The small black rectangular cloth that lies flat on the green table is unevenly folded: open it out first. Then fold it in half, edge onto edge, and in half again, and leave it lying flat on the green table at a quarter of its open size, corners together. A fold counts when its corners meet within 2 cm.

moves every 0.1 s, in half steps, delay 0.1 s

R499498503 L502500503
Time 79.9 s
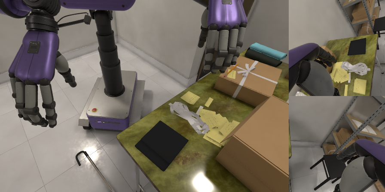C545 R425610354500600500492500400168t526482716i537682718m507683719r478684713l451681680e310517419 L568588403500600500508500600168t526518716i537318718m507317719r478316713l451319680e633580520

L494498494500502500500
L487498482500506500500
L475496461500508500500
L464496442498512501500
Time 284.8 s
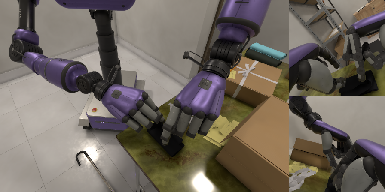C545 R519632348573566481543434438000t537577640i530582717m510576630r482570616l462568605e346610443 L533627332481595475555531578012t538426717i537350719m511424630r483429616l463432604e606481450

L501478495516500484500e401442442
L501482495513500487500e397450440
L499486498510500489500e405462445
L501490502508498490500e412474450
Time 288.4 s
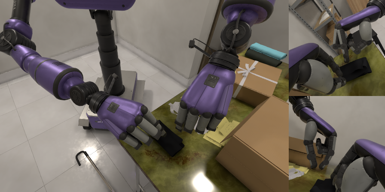C545 R518632330574565482543434438000t537577640i530582717m510576630r482570616l462568605e350592431 L544628340496600493558509581000t538426717i537394719m511424630r483429616l463432604e603473453

R497508451 L507540508501500502500
R498518462 L502532503
R496530474 L502518503
R496530489 L501506502
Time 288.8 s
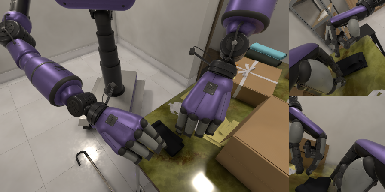C545 R518636320574565483543434438000t537577640i530582717m510576630r482570616l462568605e357581426 L545636341495600493558508581000t538426717i537394719m511424630r483429616l463432604e607480452

R497522499
R499510505
R500504507
L502498503
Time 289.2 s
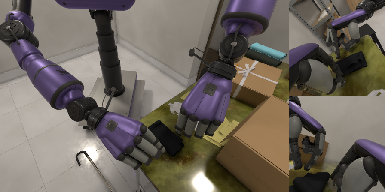C545 R518639318574565482543434438000t537577640i530582717m510576630r482570616l462568605e362580427 L545637341495600493558509581000t538426717i537394719m511424630r483429616l463432604e608482452

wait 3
R500500507
hold
R500500507
hold
hold
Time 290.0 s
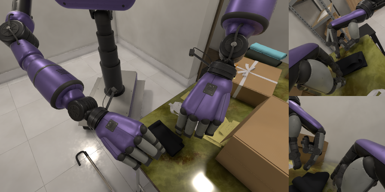C545 R518639318573566481543434438000t537577640i530582717m510576630r482570616l462568605e361581427 L545637341495600493558509581000t538426717i537394719m511424630r483429616l463432604e608482452

L501502502
L500508500
L500512500
L500512500
L499510503
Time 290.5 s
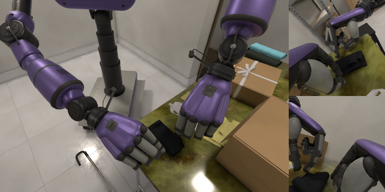C545 R518639318573566481543434438000t537577640i530582717m510576630r482570616l462568605e361581427 L545639340495600493558508581000t538426717i537394719m511424630r483429616l463432604e608483451

L499506503
L499502503
hold
hold
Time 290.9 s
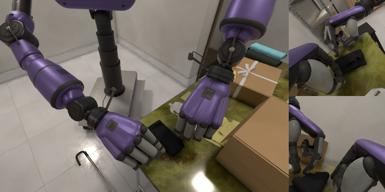C545 R518639318573566481543434438000t537577640i530582717m510576630r482570616l462568605e361581427 L545641340495600493558509581000t538426717i537394719m511424630r483429616l463432604e608485450

hold
R503500510
R506498515
R510498517
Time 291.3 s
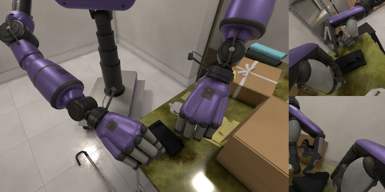C545 R518639318573566481543434438000t537577640i530582717m510576630r482570616l462568605e362581427 L545641340495600493558509581000t538426717i537394719m511424630r483429616l463432604e609485451

R511498519
R511500519
R511500519
R512500521
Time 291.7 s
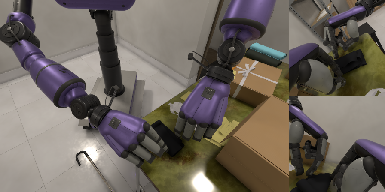C545 R520639320573566481543435438000t537577640i530582717m510576630r482570616l462568605e362582427 L545641340495600493558509581000t538426717i537394719m511424630r483429616l463432604e609485451

R513500522
R512502521
R510500517
R509500516
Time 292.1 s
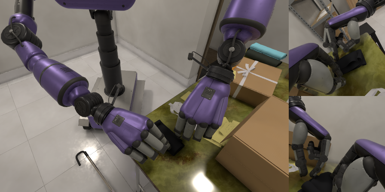C545 R523639323573566481543435438000t537577640i530582717m510576630r482570616l462568605e362585429 L545641340495600493558509581000t538426717i537394719m511424630r483429616l463432604e609485451

R507500517
hold
hold
hold
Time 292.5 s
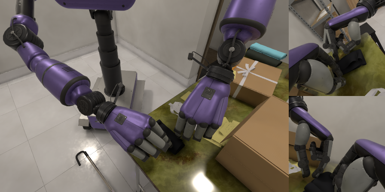C545 R525639324573566481543434438000t537577640i530582717m510576630r482570616l462568605e363586430 L545641340495600493558509581000t538426717i537394719m511424630r483429616l463432604e609485451

hold
R503500510 L501498502
R504500511 L501500502
R505500513
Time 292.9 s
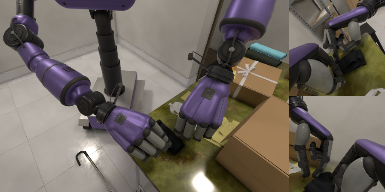C545 R525639324573566481543434438000t537577640i530582717m510576630r482570616l462568605e363586430 L545641340495600493558509581000t538426717i537394719m511424630r483429616l463432604e609486451

R506500515 L502502503
R509500516i500503501
R510500517
R508500514i499504501
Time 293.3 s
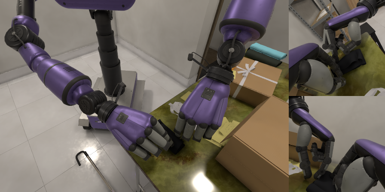C545 R526639326573566481543434438000t537577640i531582717m510576630r482570616l462568605e364587430 L545642340495600493558509581000t538426717i537394719m511424630r483429616l463432604e609486450

R505500513
Ri499504501
hold
Ri499505502
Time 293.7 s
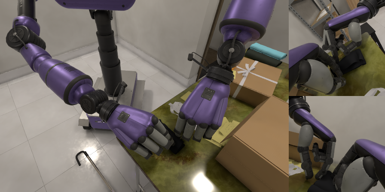C545 R527639326573566481543434438000t537577640i530582717m510576630r482570616l462568605e364588431 L545642340495600493558509581000t538426717i537394719m511424630r483429616l463432604e609486451

hold
hold
hold
R500494507i500498499
